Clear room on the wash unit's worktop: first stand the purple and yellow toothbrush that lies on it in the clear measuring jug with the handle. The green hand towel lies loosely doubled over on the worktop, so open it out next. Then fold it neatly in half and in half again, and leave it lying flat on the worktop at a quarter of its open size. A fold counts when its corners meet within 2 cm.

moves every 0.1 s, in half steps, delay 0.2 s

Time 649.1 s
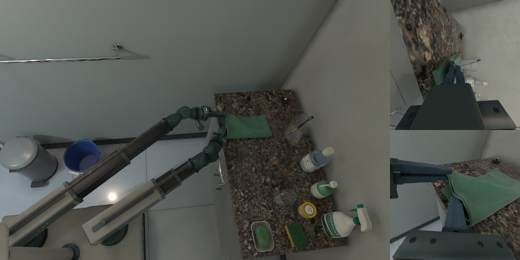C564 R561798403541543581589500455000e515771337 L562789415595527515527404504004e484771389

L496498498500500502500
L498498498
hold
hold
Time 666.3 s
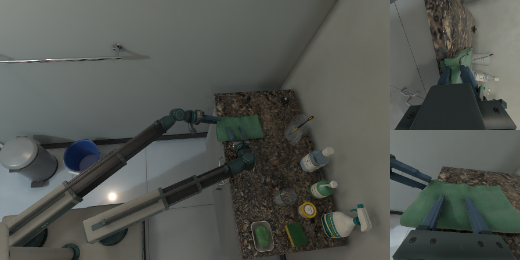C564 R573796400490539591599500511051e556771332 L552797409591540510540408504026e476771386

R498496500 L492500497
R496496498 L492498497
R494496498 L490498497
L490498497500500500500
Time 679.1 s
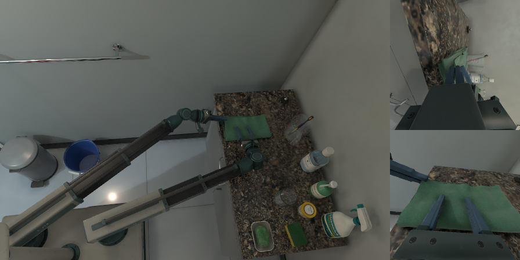C564 R584796401490539592599499511051e567771334 L562793410594534510534406504003e484771388

R498484498506500500500
R498480498508500501500
R496476496508500501500
R496476496508500501500
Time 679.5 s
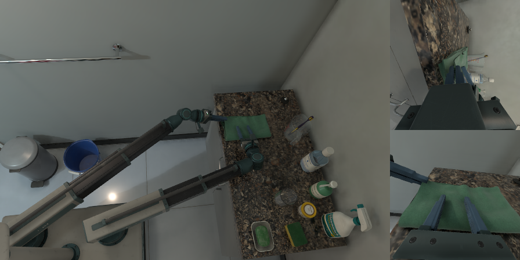C564 R584795401490537593599500511047e567771334 L562793410594534510534406504003e484771388

R496476494508500501500
R497476492508500501500
R497476492508500501497 L498494498
R493476489508500501500
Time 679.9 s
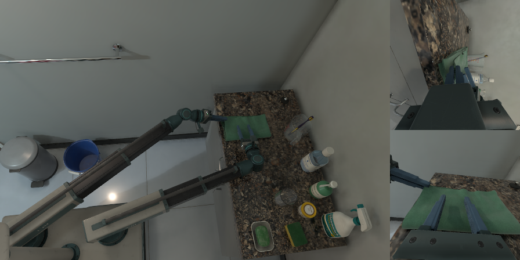C564 R584791400490531595599499511047e566771332 L562793410594534510534406504003e484771388

R489478487508502501492
R483480483506508500500
R478480478506512500494 L498494498
R470480474506514500500
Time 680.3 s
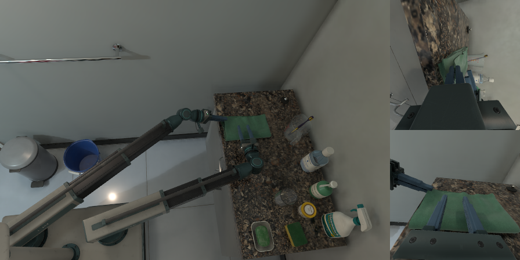C564 R582788398491525596600499509039e565771329 L562793410594534510534406504003e484771388

R466482473506516500493 L498492498
R462484477504516500500
R459486479504518500494 L498492498500500498500
R461490483502518500500 L500490498
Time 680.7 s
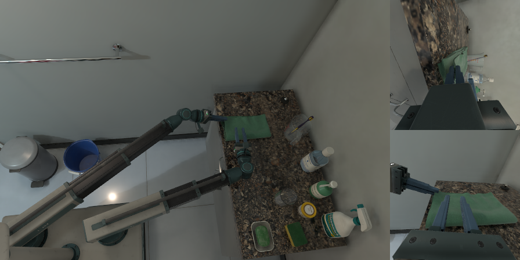C564 R576785393502521598600500498026e552771323 L562793410594534510533406504003e484771388

R461494489500518500492 L500490498502500498500
R456498493498518500500 L500490500502500498500
R450500492498520500496 L500488500500500496500
R451502490496520500500 L500486500500500496500
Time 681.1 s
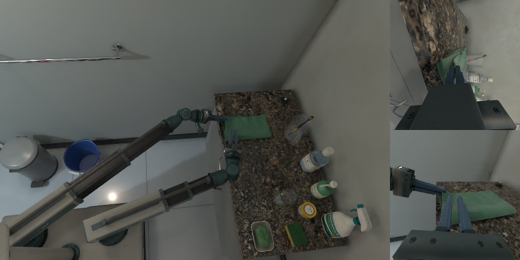C564 R567784390516520597599500484012e536771320 L562792410594532510532405503003e484771387

R451504488496518502497 L500486498500500496500
R457504489496518502500 L500486496500500494500
R467504492496516502500 L500484496500500494500
R478504494496510502500 L500484498500500494500
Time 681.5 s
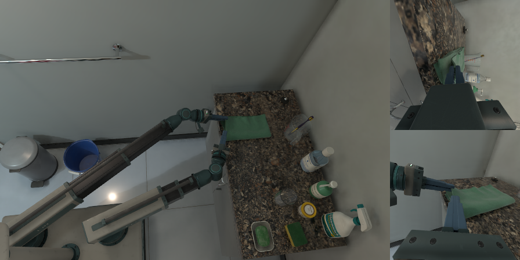C564 R557786388529522593595500470000e518771319 L563791410595530510530405503003e484771388

R488504497496508502500 L502484498500500494500
R494506500496506502500 L502484498502500494500
R498506502496502502500 L500482498502500494500
R500506504496502502500 L500482498500500494500
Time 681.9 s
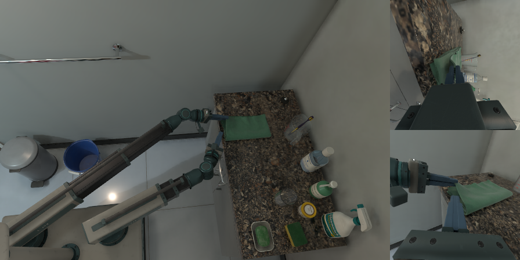C564 R553788387537525590592500462000e508771319 L563788410596526510526403503003e484771387

R500506504496502502500 L500484498500500494500
R502506504496502502500 L500484498500500494500
R504506504494502502500 L502484496500500494500
R504506506 L502484496500500494500
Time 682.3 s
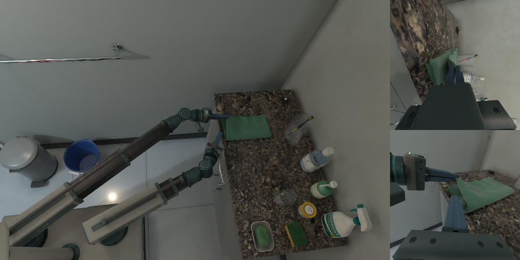C564 R553790389538529588592500461000e507771321 L564786410597522510522403502003e484771387

R504504506496500502500 L500484498500500494500
R506504506496500502500 L500486500
R508504505 L500488500502500496500
L498490498
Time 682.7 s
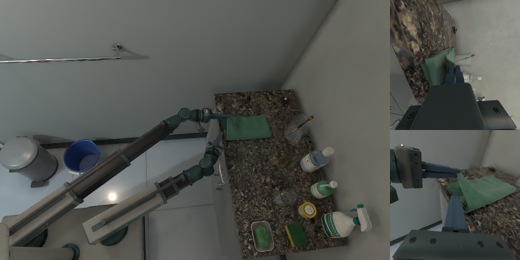C564 R554792390538532587592500460000e508771323 L564784409598519510519402503003e484771387

L498492498500500498500
R498496498500500500500 L498494498
hold
R498496500
R500496504500502500500
R501496510
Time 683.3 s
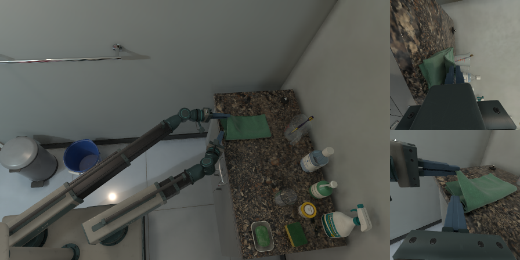C564 R555793391538533586592500460000e510771324 L564783410598518510517402502003e484771387

R503496514
R503494514
R505494516500502500500
R505496516
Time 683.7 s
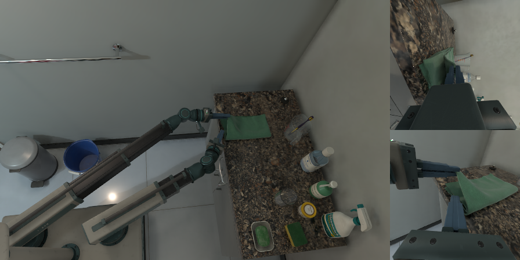C564 R556793393538534586591500459000e510771326 L564783409598518510517402502003e484771387

R507496517500502500500
R507494517500502500500
R507494517500504500500
R507496517
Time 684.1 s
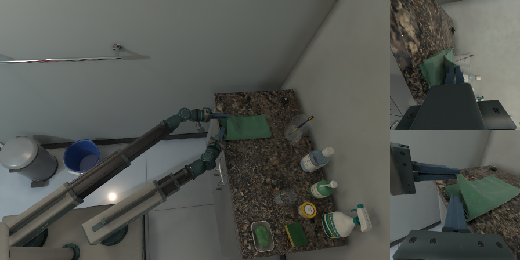C564 R557793397540534585591500458000e511771330 L564783409598518510517402502003e484771387

R507498515498502500500
R509500513498502502500
R507504509496502502500
R506506504494502502500
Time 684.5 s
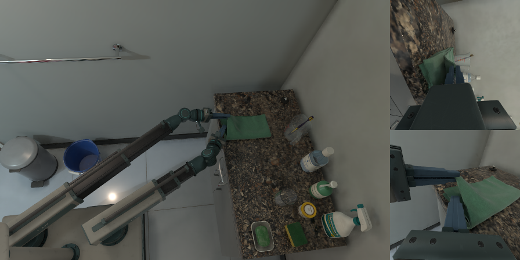C564 R559793401541534584590500456000e513771334 L564783410598518510517402502003e484771387

R502506502494502502500
R500508502494500504500
R500508500494500504500
R500508498494500504500
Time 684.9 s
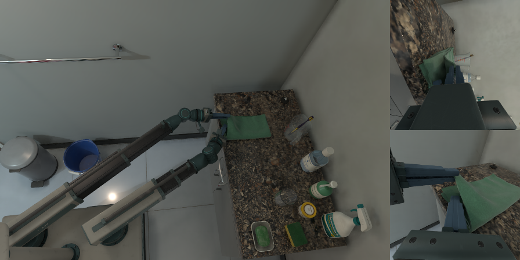C564 R561795403542538583589500455000e514771336 L564783410598518510517402502003e484771387

hold
hold
hold
L498496500
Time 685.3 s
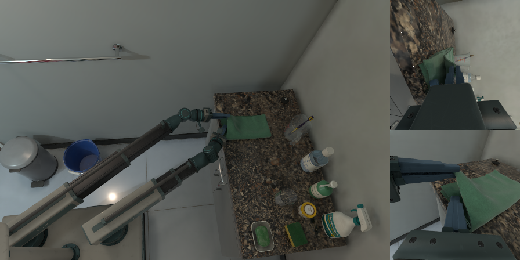C564 R561798403541541581589500455000e515771337 L564783409598518510517402502003e484771387

L498496502500498500500
L496496504
L496496504
L496496506500498500500
L496496506
L496496506
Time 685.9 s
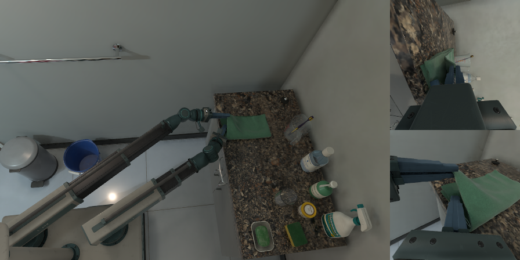C564 R561798403541541581589500455000e515771337 L564783410598518511518402502003e483771387

L498496506500498500500
L498496506
L496494504500498500500
L496494506
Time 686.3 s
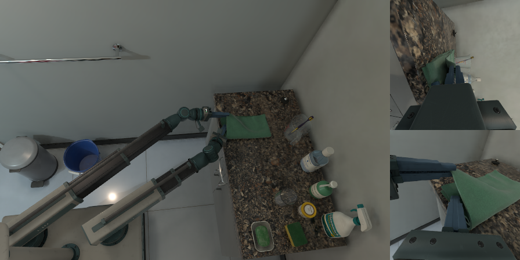C564 R561798403541541581589500455000e515771337 L564783412597518513518402503003e483771388

hold
L498496502
hold
hold
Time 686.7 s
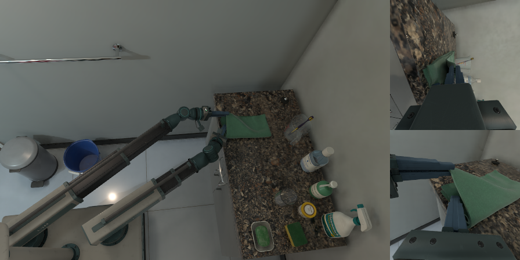C564 R561798403541541581589500455000e515771337 L563783413597518513518402503003e483771388

hold
L496494498
L494496498
L494498500
L494498502500500500500
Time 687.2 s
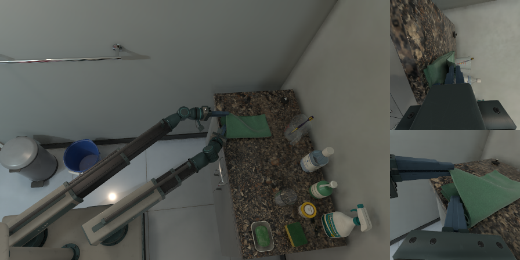C564 R561798403541541581589500455000e515771337 L563784413597519514518402503003e483771388

L492500501500500502500
L492500501
L494502502500500502500
L494504502500500504500
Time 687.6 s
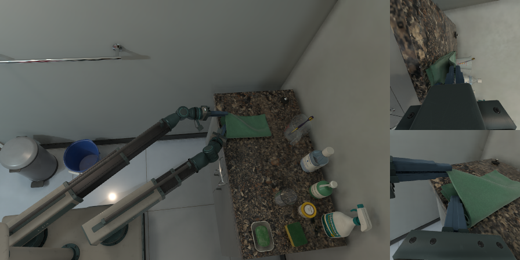C564 R561798403541541581589500455000e515771337 L562784414597520513520402503003e482771389

L494504502500498504500
L494504502500498504500
L496506500500500506500
L496508498500500506500
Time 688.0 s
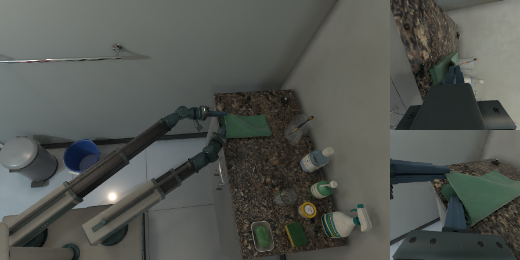C564 R561798403541541581589500455000e515771337 L561786414596523514522403504003e481771389

L494508498500500506500
L496508500500500506500
L496508500500500506500
L498506500500500506500
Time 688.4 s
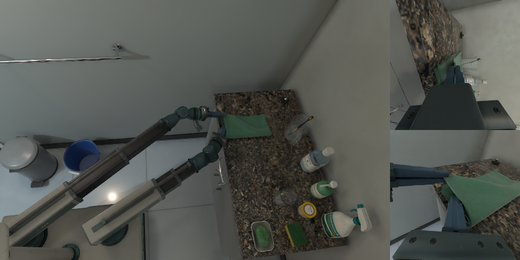C564 R561798403541541581589500455000e515771337 L560789414595527514527404504003e481771389

L498502498
hold
hold
hold
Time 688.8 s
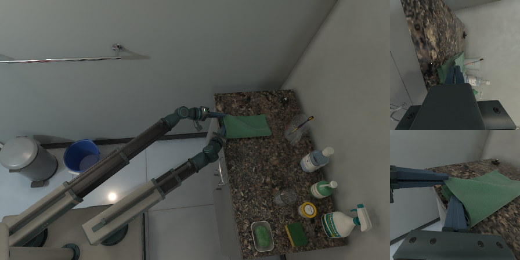C564 R561798403541541581589500455000e515771337 L560791415594530514529405504003e482771389

L498498500
L498502500500502502500
L498504498500502504500
L500504498498500504500
L500504498498500504500
L498506498500502506500
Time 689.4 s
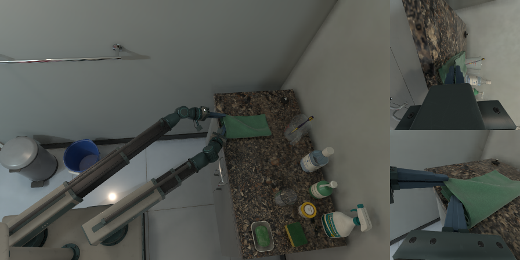C564 R561798403541541581589500455000e515771337 L560792415594531513531405504003e482771390

L498504498
L498502500500502504500
hold
L498498500
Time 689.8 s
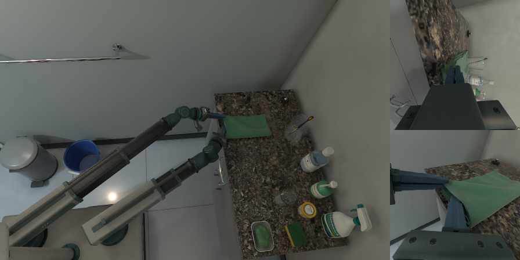C564 R561798403541541581589500455000e515771337 L560793414593534512534406505003e482771390

hold
hold
R498494498500500500500
R498490498502500498500
R498488498504500498500
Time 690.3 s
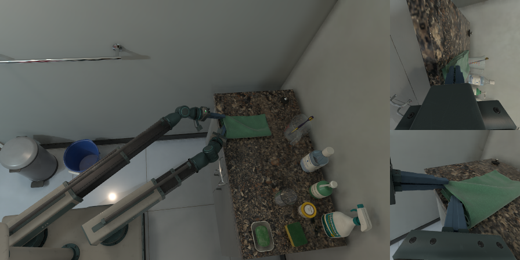C564 R561798403541541581589500455000e515771337 L560794414593535511535406505003e483771391

R498486498504500498500
R496486496
R494488496502500498500
R492488495502500498500
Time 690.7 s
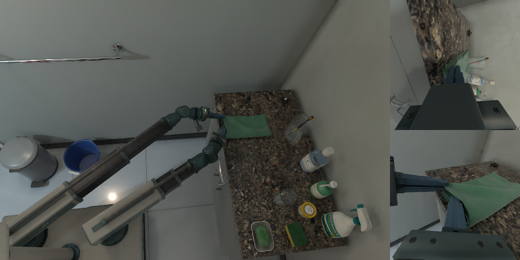C564 R561796403542538582589500455000e514771337 L560794414593535511535406505003e483771391

R488490493
R483492491
R481492489502498500500
R479492488502496500500
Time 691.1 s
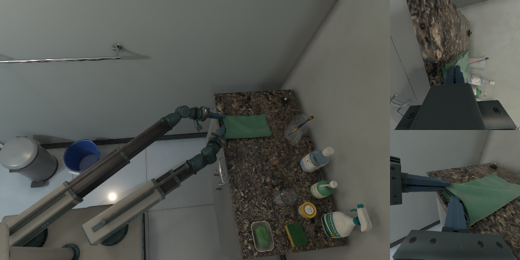C564 R559795402542537583589500455000e513771335 L560794414593535511535406505003e483771391

R479492486
R483492485500496498500
R489488481502494498506
R494478475508492497500
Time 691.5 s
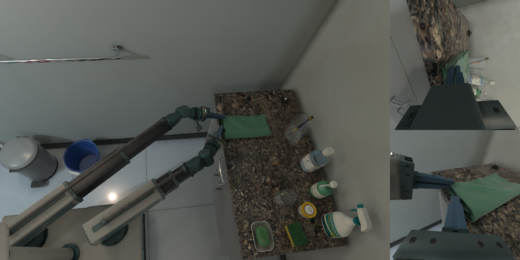C564 R555794399540536584590500457000e509771332 L560794415593535511535406505003e483771391

R496468468512488495507
R501464464514486495500
R502464468514484495507
R502472478510482497500
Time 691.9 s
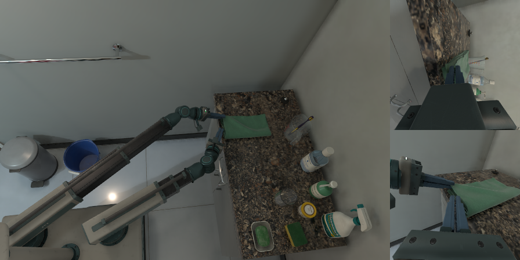C564 R554790393535529589593500464004e510771326 L560794414593535511535406504003e483771391

R501482488506482498505
R508490495502484498500
R516494499500484500506
R526496502500484500500
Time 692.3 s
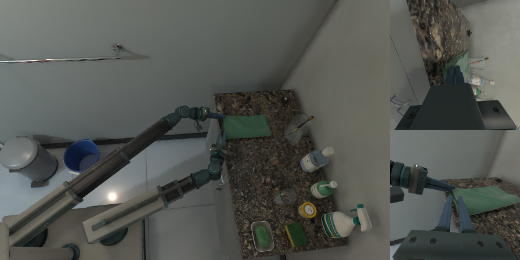C564 R555786389523522595597500476013e516771319 L560794414593535511535406504003e483771391

R536496503500484500507
R542496503500484500500
R544494503500484500506
R546494503500486500500
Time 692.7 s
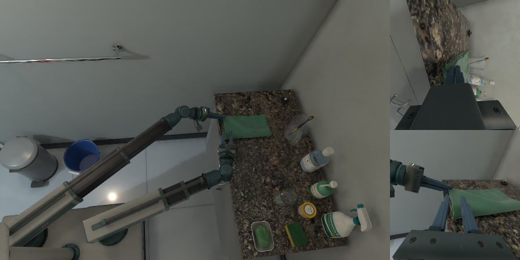C564 R562786390512522597599500488026e529771319 L560794414593535511535406504003e483771391

R548494504500486500507
R546494503500486500500
R544496503500488500505
R542496503500490500500
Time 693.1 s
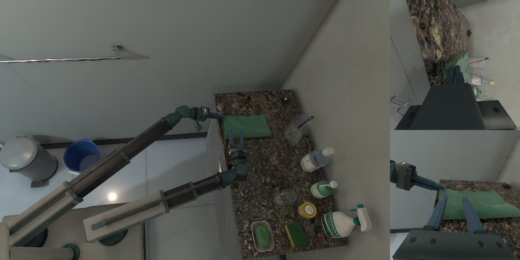C564 R572786391500522598600500500039e546771320 L560794414593535511535406504003e483771391

R536494503500490498500
R520494501
hold
hold
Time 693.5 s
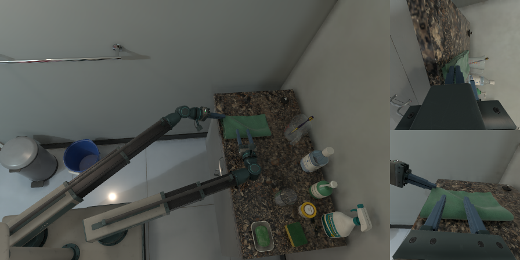C564 R581786392493522597600499507044e561771322 L560794414593535511535406504003e482771391

hold
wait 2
L500496498500500500515
L500496498500500500504
L498496498500500500505
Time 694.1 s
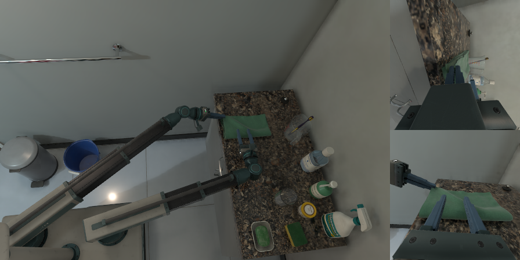C564 R581786392493522597600499507044e562771322 L560794414593535511535406505003e482771391

hold
L498494500500500500505
hold
hold
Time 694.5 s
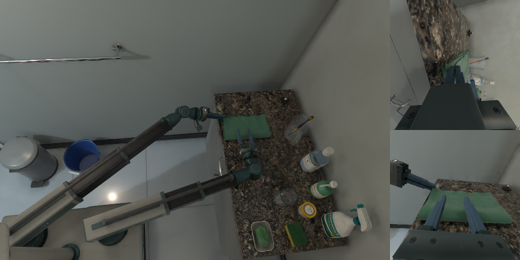C564 R581786392493522597600499507044e562771322 L560794414593535511535406505004e483771391

hold
L498494498500500500504
hold
L496494498
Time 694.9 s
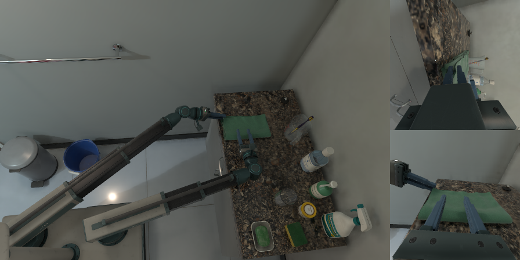C564 R581786392493522597600499507044e562771322 L560794415593535511535406505013e483771391

L492494497
L486494499500500500505
L484494499
L482492499500500498503
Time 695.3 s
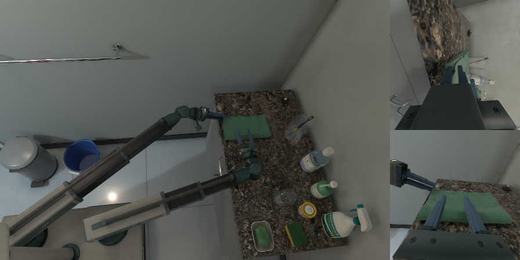C564 R581786392493522597600499507044e562771322 L559794414593535511534406505018e482771391

L484492497
L486492497502500498505
L488490497
L490490497500500498506
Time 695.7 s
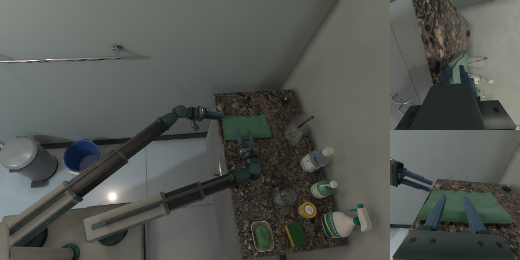C564 R581786392493522597600499507044e562771322 L556793414593534511534406505026e479771390

L492488497500500496500
L492486497500500496507
L492486497500500496500
L492488497500500496505
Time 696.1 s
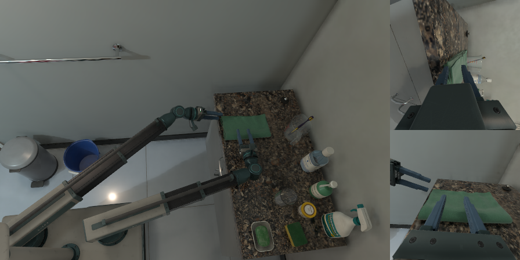C564 R581786392493522597600499507044e562771322 L554792414594532511531405504038e476771390

L494488498
L496490500500500498500
hold
hold
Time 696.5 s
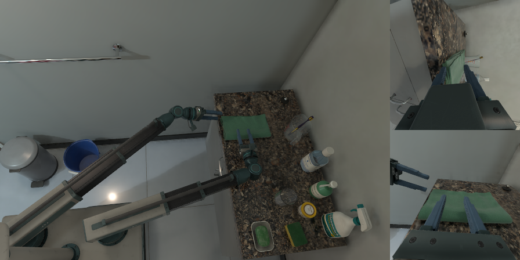C564 R581786392493522597600499507044e562771322 L553790414595529511529404504044e475771390

L498494498
hold
L498494494
L497496488
L495498482500500502504
L497500480
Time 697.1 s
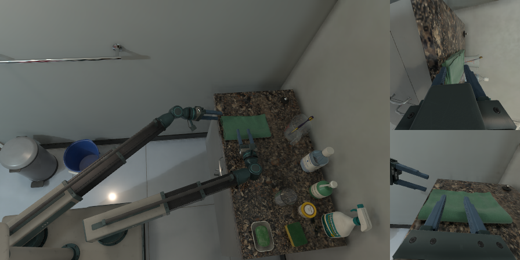C564 R581786392493522597600499507044e562771322 L553790413595529511529404504044e474771389

L498500478500500502500
L498502474500500502500
L496502472500500504500
L496502472
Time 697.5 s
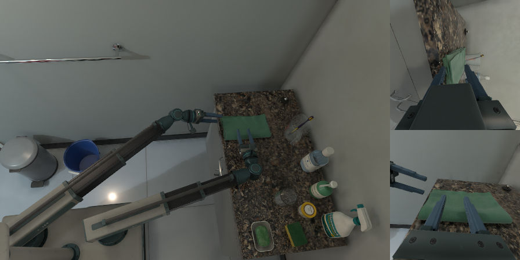C564 R581786392493522597600499507044e562771322 L552791409595530512530405504048e474771386

L494502471500502502500
L494502469500502504500
L496502470
L496500472
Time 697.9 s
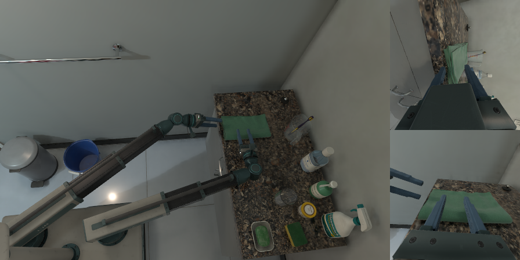C564 R581786392493522597600499507044e562771322 L552792403594533511532406504048e473771380

L496500474500500502504
L498502478500502504500
L497502480
L497500482500500502500
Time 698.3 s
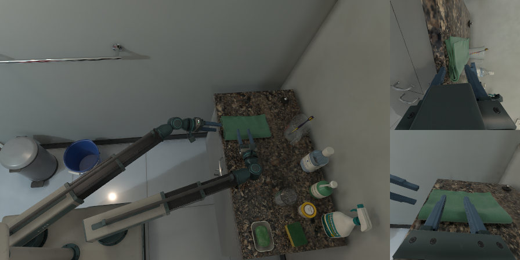C564 R581786392493522597600499507044e562771322 L551794397593535510534406504048e473771375

L497498486
L496496494
hold
hold
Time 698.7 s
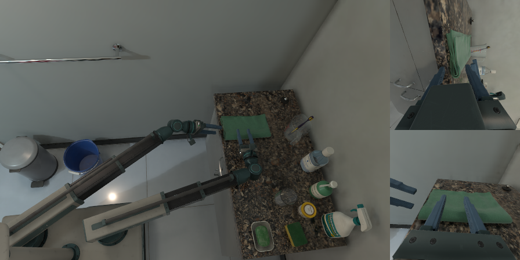C564 R581786392493522597600499507044e562771322 L551794394593536510536407504052e473771372

L498496498500500500503
R498494502 L498494500496498500495
R498494504 L496492504490496497500
R495496508500498500504 L493492510484494497491
R495496508 L493490510480494495500
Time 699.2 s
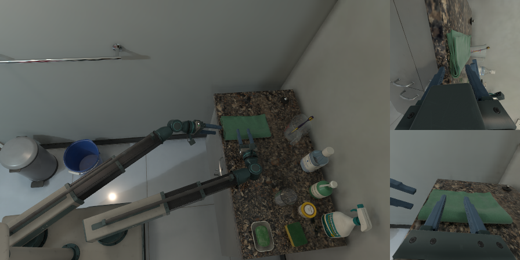C564 R581786392493522597600499507044e562771322 L551794394593536510535407507052e473771372

R493496510 L493490512478492494486
R493496510498498500500 L493490512476492494500
R493498510 L493490512474490494495
R495498510 L495490512472490494500
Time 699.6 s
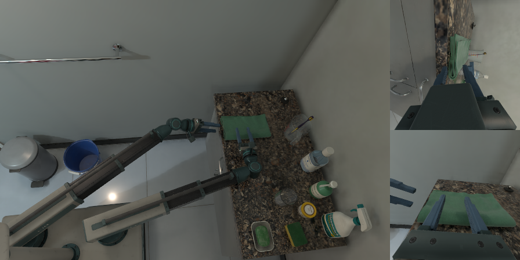C564 R580786394492522597600499508048e562771324 L549793397594534510531408523039e471771374

R493498510498498500500 L495490512472490494496
R493498508 L493490514470490494500
R495500508498498500500 L493490512468490494495
R495500510 L495492512468488494500
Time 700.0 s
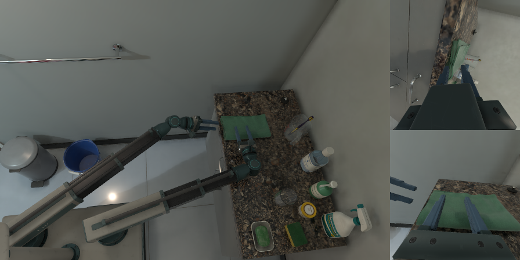C564 R579787397491524597600500510048e562771327 L549792400594532510525414544030e470771376

R495500510496500500500 L497494514468488496495
R493502508 L497494514466490496500
R494502506496500500500 L497494514466490496496
R496502504496498500500 L497496512466488496500
